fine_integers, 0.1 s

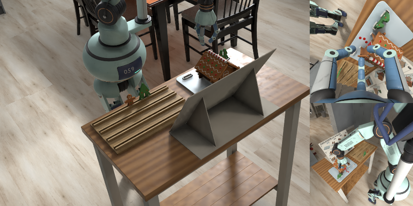R 383 229 155, -3 -8 -100, 100 2 -3, 32, tips 0 -24 147, 21 12 147, -21 12 147. Base. Camera 1593 -790 1080, -68 40 -62, 58 80 -12
38307,22877,15530,21757,22186,-1176,3180,0,-2392,14687,2060,1221,14666,-2052,1212,14650,0,0,0

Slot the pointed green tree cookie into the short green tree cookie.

36834,17523,15529,21878,22117,-1100,3169,0,-2407,14690,2074,1218,14662,-2026,1209,14668,7,6,-1
